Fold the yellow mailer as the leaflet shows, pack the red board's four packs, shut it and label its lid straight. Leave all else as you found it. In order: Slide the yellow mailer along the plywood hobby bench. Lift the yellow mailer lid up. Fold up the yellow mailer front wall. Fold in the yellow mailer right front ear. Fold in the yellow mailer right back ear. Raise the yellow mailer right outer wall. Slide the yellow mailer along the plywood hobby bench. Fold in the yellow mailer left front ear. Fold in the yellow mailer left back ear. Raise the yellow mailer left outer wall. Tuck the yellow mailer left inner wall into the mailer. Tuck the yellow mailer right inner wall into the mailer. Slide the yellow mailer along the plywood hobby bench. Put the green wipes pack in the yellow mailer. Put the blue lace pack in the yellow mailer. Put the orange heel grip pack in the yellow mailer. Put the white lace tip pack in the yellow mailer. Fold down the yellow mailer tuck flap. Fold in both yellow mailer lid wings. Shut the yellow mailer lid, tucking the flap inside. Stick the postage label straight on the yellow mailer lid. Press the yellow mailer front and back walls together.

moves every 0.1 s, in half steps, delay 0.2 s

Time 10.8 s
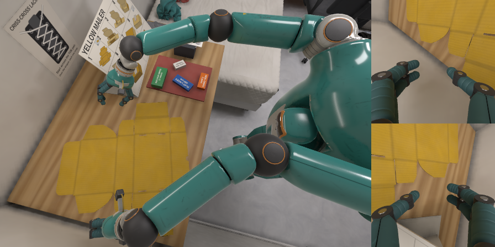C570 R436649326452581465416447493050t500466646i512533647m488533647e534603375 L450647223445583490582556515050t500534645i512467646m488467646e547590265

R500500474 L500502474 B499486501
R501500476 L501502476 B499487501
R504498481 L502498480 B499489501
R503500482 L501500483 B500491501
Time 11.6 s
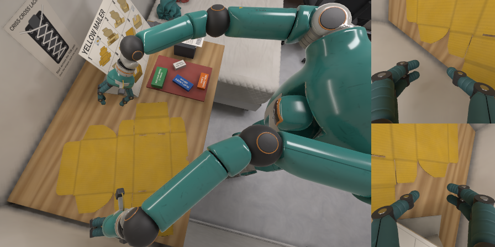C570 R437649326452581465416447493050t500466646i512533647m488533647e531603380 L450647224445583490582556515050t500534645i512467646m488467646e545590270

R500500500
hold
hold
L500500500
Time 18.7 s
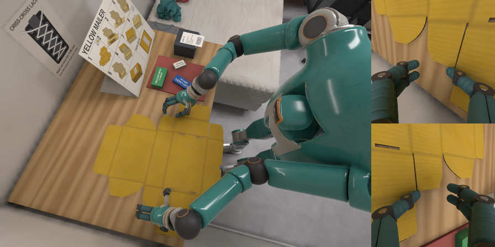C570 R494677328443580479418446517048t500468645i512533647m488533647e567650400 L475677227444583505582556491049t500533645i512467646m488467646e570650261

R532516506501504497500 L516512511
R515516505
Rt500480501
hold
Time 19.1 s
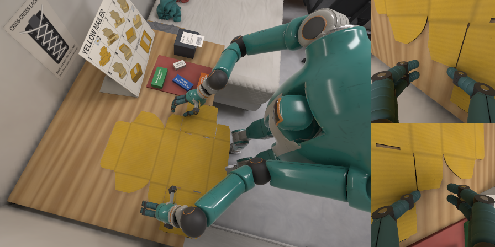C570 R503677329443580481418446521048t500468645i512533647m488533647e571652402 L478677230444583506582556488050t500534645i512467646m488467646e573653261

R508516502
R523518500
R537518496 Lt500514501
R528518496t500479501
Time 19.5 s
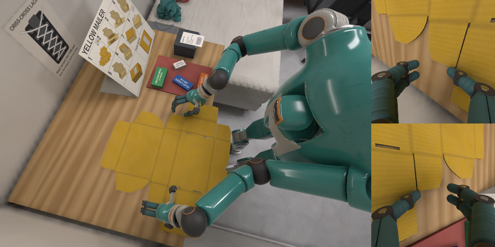C570 R503677329442580482419446521048t500468645i512533647m488533647e572652402 L478677230444583507582556488050t500534645i512467646m488467646e573653261

R513516499
R506516501
Lt500513502
R506514501 L504508502
R506502501 L504482507502502499500t500512502e500504486
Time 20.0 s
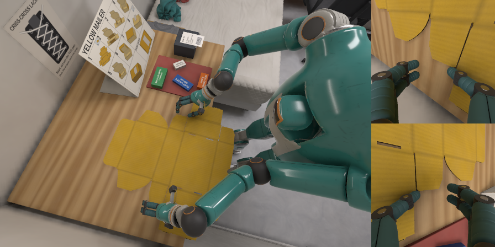C570 R507677328443580481418446521048t500468645i512533647m488533647e573653402 L478677230444583507582556488050t500534645i512467646m488467646e573653261

R504488502 L509456511502504499500t500514501i500498500m500498500e497502480
R494482509 L522450520496516500500
R483484518500502500500t500490501 L537466529488528500500t500508498i500496500m500496500
R470490528497504499500t500499500 L546488528484532501500t500495499i500502500m500502500
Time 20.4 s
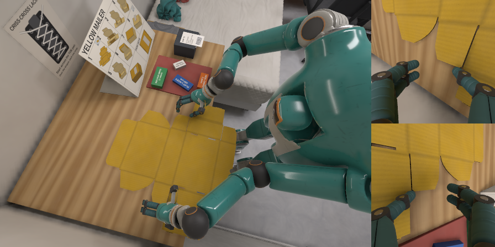C570 R508675329444581482418447520061t500455646i512533647m488533647e573653402 L480671231445583508582556486063t500546647i512466646m488466646e572654259

R464498532494504499500t500500499i500502500m500502500 L546500525484532501500i500494500m500494500e535526495
R467506526490502499500t500511499i500496499m500496499 L549508526484532501500e538528493
R472508515485502498500t500508500i500507500m500507500 L550510528484534501500t500499500i500492500m500492500
R475508509482504497500 L547508530484534501500t500501500
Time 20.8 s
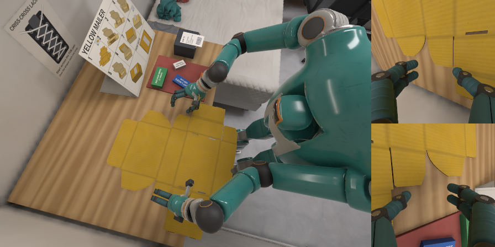C570 R501673335444580481418448524066t500451646i512534647m488534647e572650405 L490668237446584511575553460063t500544646i512463646m488463646e578658259

R475510506480504498500t500499500i500509500m500509500 L546508528484532501500t500503500i500495500m500495500e536522487
R477510505482502497500i500506500m500506500 L546508528486534500500t500504500i500496500m500496500e536522482
R477510505482502497500t500497500i500505500m500505500 L546510528485534498500i500496500m500496500
R475510506482502497500t500496500i500505500m500505500 L546510528483532499500t500504500i500496500m500496500
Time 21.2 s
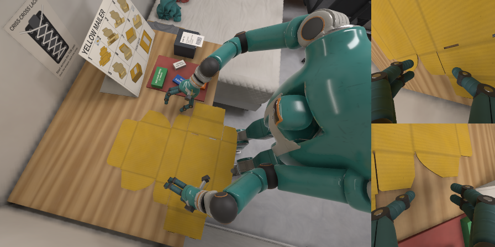C570 R495674336444578471418453533066t500457646i512540646m488540646e574650407 L501669244448585513561547436071t500545646i512457646m488457646e586663257

R477510505482504497500i500504500m500504500 L545508526484532501500t500504500i500496500m500496500
R478506507482504497500t500495500i500505500m500505500 L546508528484534501500t500505500i500495500m500495500
R478508507482502497500 L546508528484534501500i500497500m500497500
R478508507480502498500t500494500i500506500m500506500 L547508527484534501500t500505500i500495500m500495500
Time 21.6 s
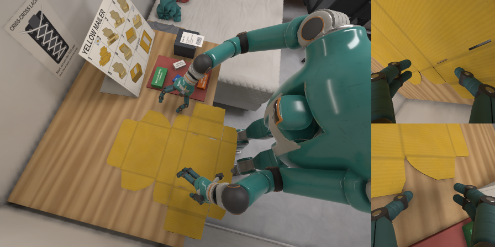C570 R490676337445574462418460541075t500453646i512546647m488546647e576651408 L511670250451586515542538418080t500549646i512452646m488452646e594667255

R478508507480502498500t500497500i500503500m500503500 L549506526484534501500t500503500i500497500m500497500
R475508506482504497500t500494500i500506500m500506500 L546506525486532500500t500505500i500495500m500495500
R475508506482504497500t500497500i500503500m500503500 L545508526486532500500t500502500i500498500m500498500e530508491
R477508505482502497500t500494500i500507500m500507500 L545508526484532501500t500505500i500495500m500495500
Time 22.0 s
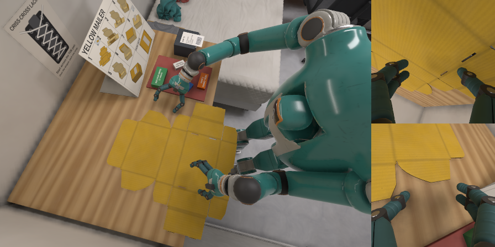C570 R485677338446569452418468547086t500448646i512551647m488551647e577652408 L521671256455588516519527406090t500554646i512447646m488447646e602671252

R477508505482502497500t500498500i500502500m500502500 L546506525484534501500t500502500i500497500m500497500
R476510503482502497500t500493500i500507500m500507500 L547508527484534501500t500506500i500494500m500494500
R475508506482504497500t500497500i500503500m500503500 L546514528484532501500t500502500i500497500m500497500
R476508508482504497500t500493500i500507500m500507500 L541528524486528500500t500505500i500495500m500495500
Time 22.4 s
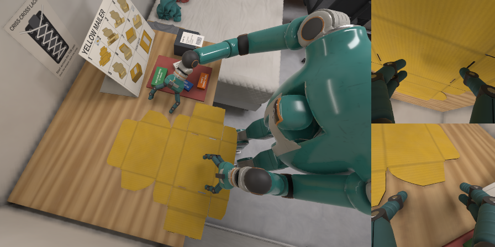C570 R480678339446563444418477553096t500443646i512556647m488556647e577652406 L532672262458589516494515401098t500558646i512443647m488443647e609673248

R478508507482502497500t500497500i500503500m500503500 L533542519490522499500
R477508505482502497500t500493500i500507500m500507500 L520548509494512499500e546506490
R477508500483504499500 L508544502497506499500
R480508475485502502500 L503528501500502500500
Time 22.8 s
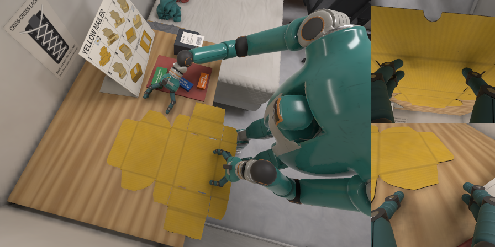C570 R474679340446556436419487557109t500436646i512562647m488562647e576653404 L540679267461591515475505403108t500563646i512438647m488438647e617674243

R483504450490500506500
R482502438491500508500
R484502437493500507500 Lt500500499
R485502439494500506500
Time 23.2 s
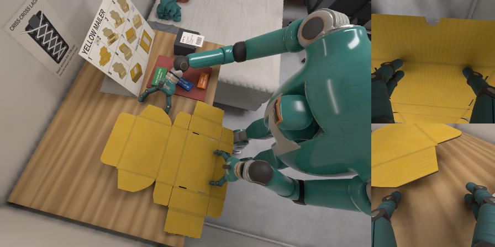C570 R470680333445547432420490559118t500432646i512567647m488567647e574656398 L541684267461591514474504404110t500564646i512438647m488438647e622675242

R486500440
R488492446498500501500
R489482455 L497496499
R493488474 L485474502503500508500t500500501
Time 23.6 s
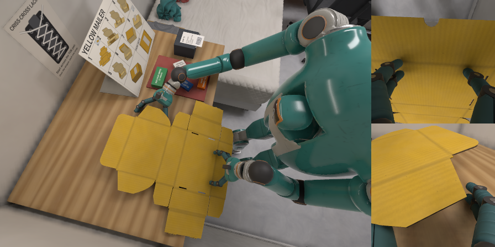C570 R467680320443543430420490559118t500432646i512567647m488567647e570658389 L541684267461591514474504404110t500564645i512438647m488438647e622675242

L471452506506498517500
L454460513509498525500
R501500502 L438480518511498533500e505500508
Rt500500499 L431492517512498535500e517502508
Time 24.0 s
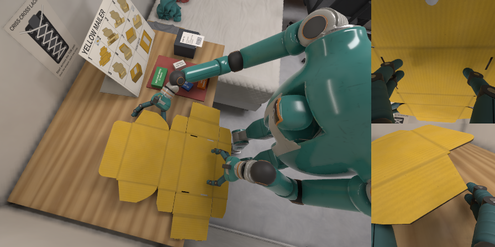C570 R465678315443542430420490559118t500432646i512567647m488567647e567657386 L536677268453586517474505403110t500564646i512438647m488438647e620674243

L435498517512498535500
L451514512509498530500
L471534506508498524500
L489540505505498516500
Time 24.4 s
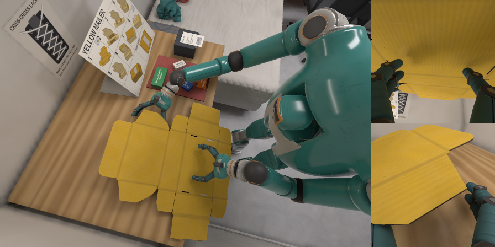C570 R465678315443542430420490559118t500432645i512567647m488567647e567657386 L521675272433570523474507404110t500564646i512438647m488438647e621675244

L499544503504500510500
L503538501
L502532499t500497500
Rt500500501
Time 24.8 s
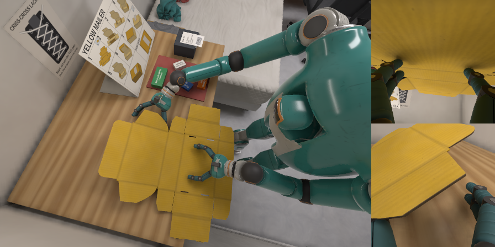C570 R466678315443542430420489559118t500432645i512567647m488567647e568657386 L518680273424560524474506404111t500566645i512437646m488438647e629675243

hold
R500492500 Lt500497501
R511464498 L503526501501500494500t500496502
R525436494
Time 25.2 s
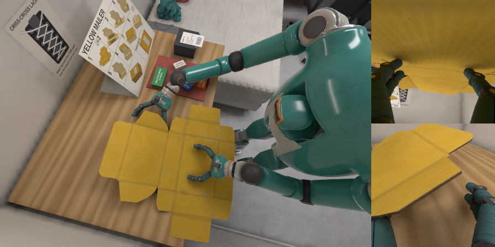C570 R466678315443542429420489559118t500432646i512567647m488567647e568657386 L518680273424560524474507404112t500566644i512437646m488438647e629675242

R537426491
R547432485 Lt500495501
R557442481t500499499e518506517
R564454481
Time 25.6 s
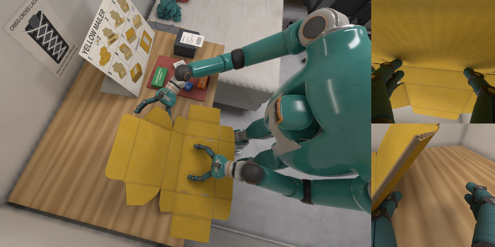C570 R472666314443542430420489559117t500433646i512567647m488567647e570657389 L518680273423559524475506403111t500566645i512437646m488438647e630675242

R572466479t500498499 Li500501501
R575476477 Lt500494502
R577492476t500497499
R574506475
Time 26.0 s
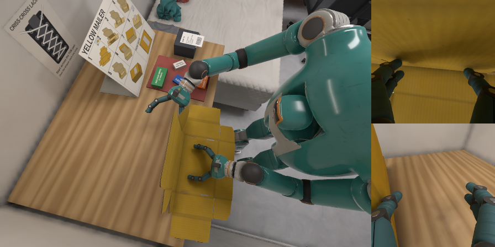C570 R487656310443542430420489559117t500433646i512567647m488567647e575660392 L518680273423559524475506403111t500565645i512437646m488438647e630675242

R569520478t500497499
R564530481t500497499
R557534486 Lt500494501
R546532487 Li500502501
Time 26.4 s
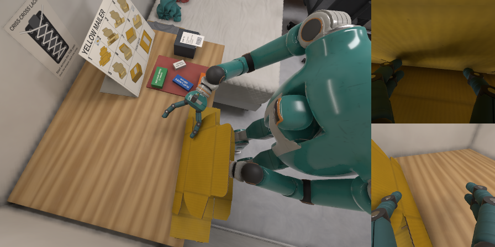C570 R503658306443542430420490559118t500432646i512567647m488567647e586665391 L518680273423559524475506403111t500565646i512436647m488438647e630675242

R526520493
hold
Rt500496499 Lt500493501
hold
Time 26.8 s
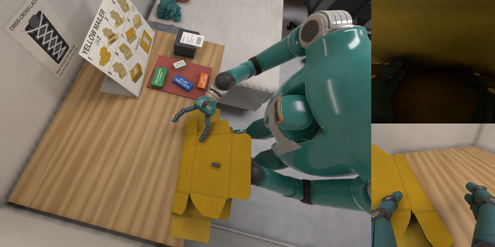C570 R511663303443542430420490559116t500434646i512567647m488567647e596669390 L518680273423559524475506403111t500565645i512436647m488438647e630675242

Rt500495498 Li500503501
Rt500494498 Lt500493502
hold
R494500501t500493498
R465480508
R431460515t500494498 Lt500492502
R413462519 Li500504501
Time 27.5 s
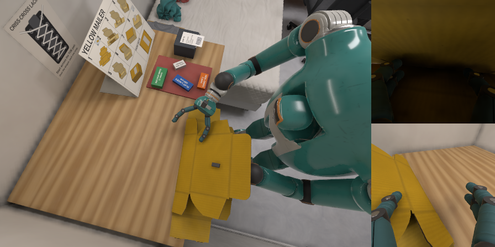C570 R510663304443542429420491559119t500431645i512567647m488567647e596669390 L518680273423559524475506403111t500565645i512436647m488438647e630675242

R409478524t500499500
R407496525t500501501
R410512526t500502501
R423526524t500504501 Lt500492501
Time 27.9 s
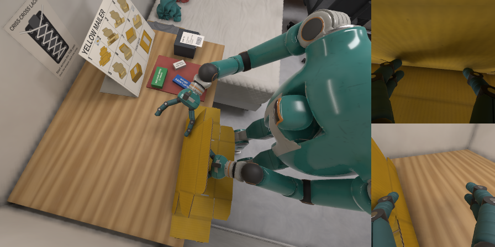C570 R492656308443542429420490559123t500427644i512567647m488567647e580663391 L518680272423559524475506403111t500565646i512436647m488438647e630675242

R439532527
R458530543 Li500505500
R477526561
R494522577
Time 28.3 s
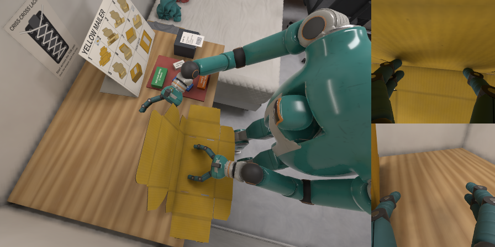C570 R477661314443542429420490559119t500431645i512567647m488567647e572658391 L518680272423559524475506403111t500564645i512436647m488438647e630675242

R508516585 L504524502i500506501
R520502589 L504508502t500491502
R531492587 L504490502502502492500i500506502e485500507
R545480571 L504470502501502490500e471500511
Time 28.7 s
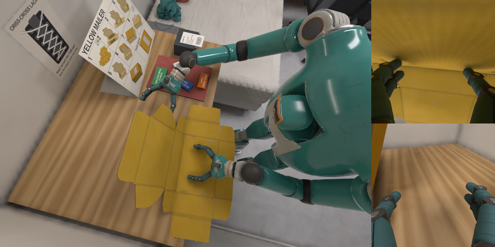C570 R476665331443542430420490559119t500431645i512567647m488567647e576656400 L518680273423560524475506403111t500564645i512436646m488438647e630675243

R559468553 L503454501498502489500t500501500i500499500
R567460529 L505454497495502484500t500506499i500496500
R575454510 L505458497494502480500t500507499
R579452502 L506460499493500478500
